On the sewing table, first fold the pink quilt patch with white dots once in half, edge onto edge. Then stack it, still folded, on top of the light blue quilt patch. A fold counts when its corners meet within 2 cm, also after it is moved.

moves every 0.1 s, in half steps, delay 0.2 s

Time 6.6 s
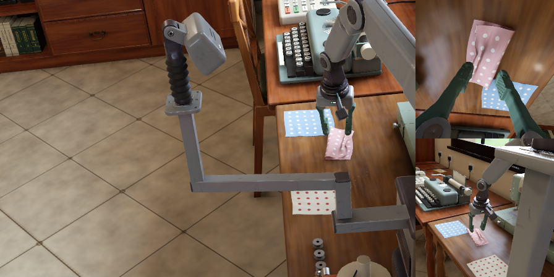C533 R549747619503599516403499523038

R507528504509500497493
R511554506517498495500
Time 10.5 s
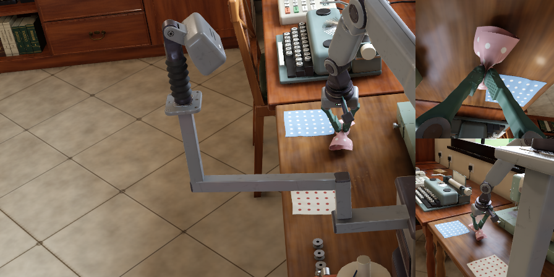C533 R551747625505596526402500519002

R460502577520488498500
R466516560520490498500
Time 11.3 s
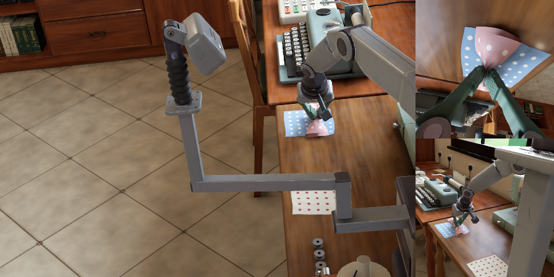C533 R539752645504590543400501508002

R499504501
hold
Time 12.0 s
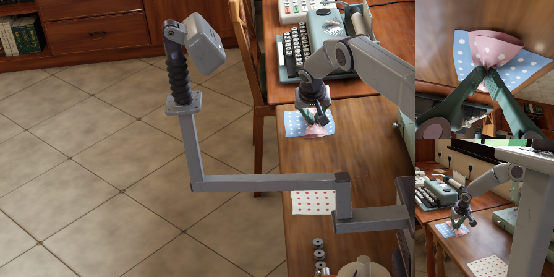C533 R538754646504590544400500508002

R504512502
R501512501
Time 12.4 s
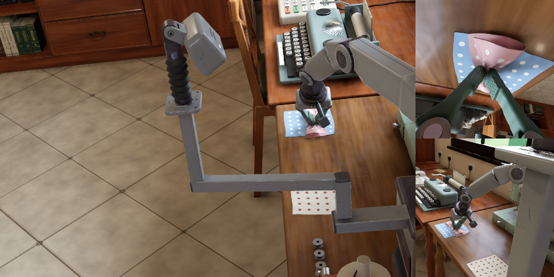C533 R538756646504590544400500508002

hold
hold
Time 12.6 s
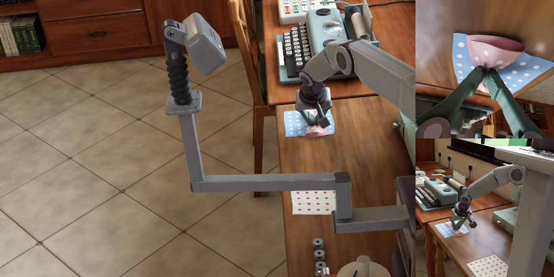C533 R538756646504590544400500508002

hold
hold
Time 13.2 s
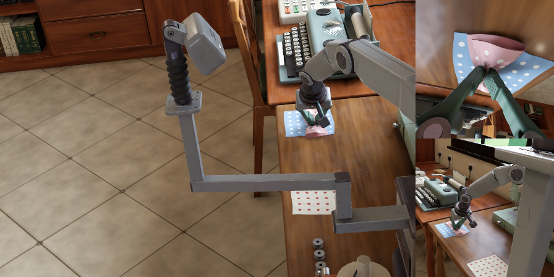C533 R538756646504590544400500508004

R489502500500500500515
R489504500
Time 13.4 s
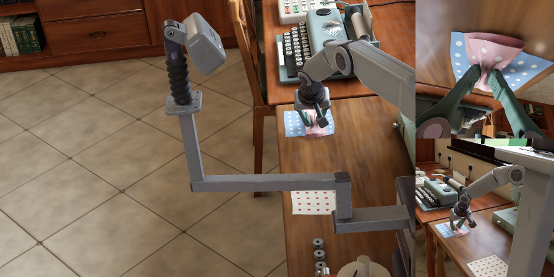C533 R537756646504590544400500508021

R492504500499500501507
R492504500
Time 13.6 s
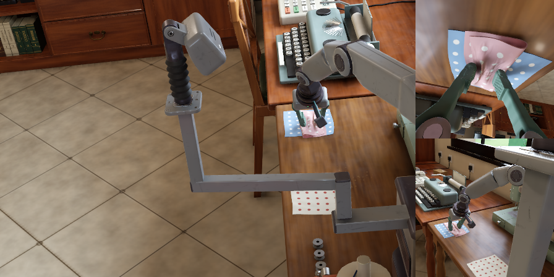C533 R535756646504590544400500508029

R493502498500500500503
R494492500
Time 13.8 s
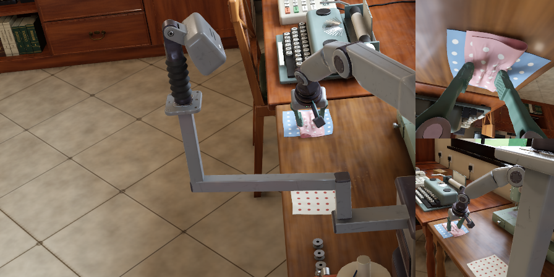C533 R535756647503590543400500508036

R499478499500500500507
R502452493494500500500
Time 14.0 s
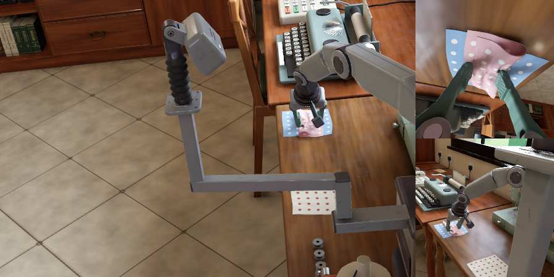C533 R534755646504590544400500508039

R505430482487500501505
R509418469480500502500
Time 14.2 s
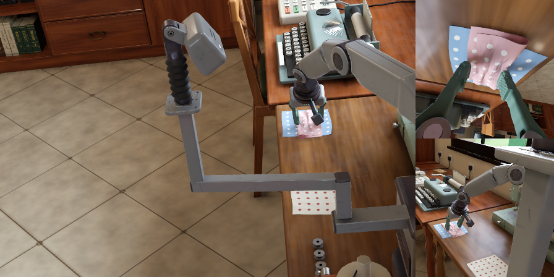C533 R534751646504591542400500508045

R512418458474500502500
R514430457474500502500
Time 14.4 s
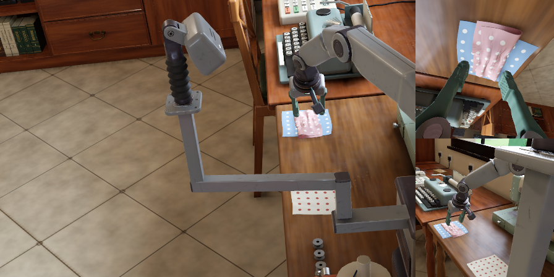C533 R535742643503593536400500508050

R512450461480500502500
R508474476487500501500
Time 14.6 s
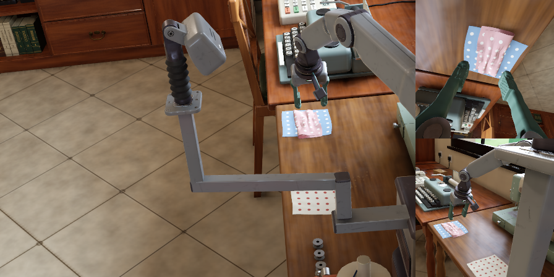C533 R536734638502596527400500508050

R503492492
R501500499
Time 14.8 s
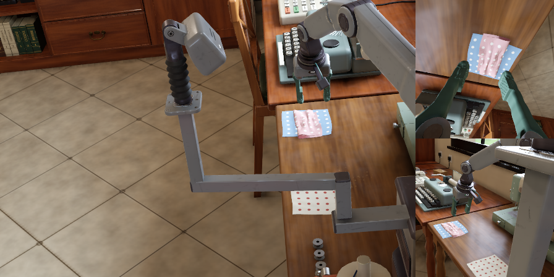C533 R537731635501597523400499508050

hold
hold
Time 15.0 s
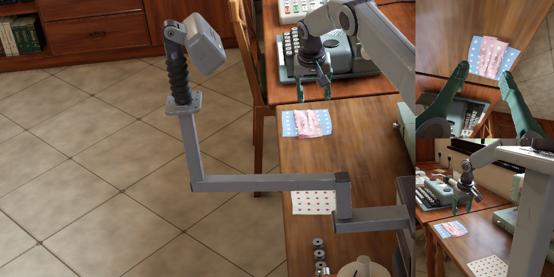C533 R537731635501598522400500508050

hold
hold
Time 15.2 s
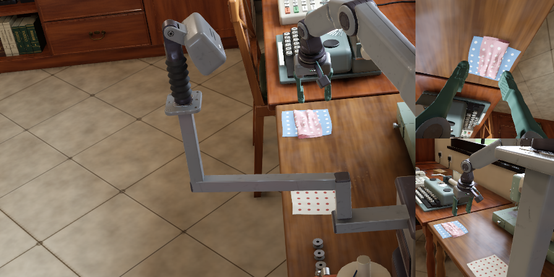C533 R537731635501598522400500508050

hold
hold
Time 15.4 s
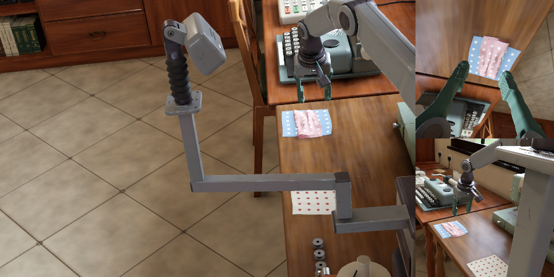C533 R537731635501598522400500508050

hold
hold
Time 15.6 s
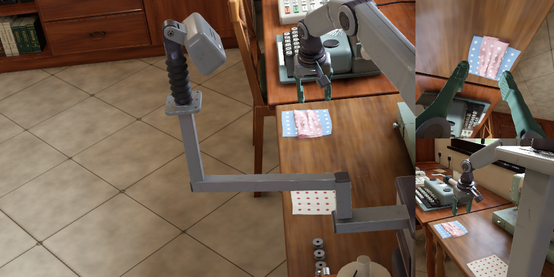C533 R537731635501598522400500508050

done
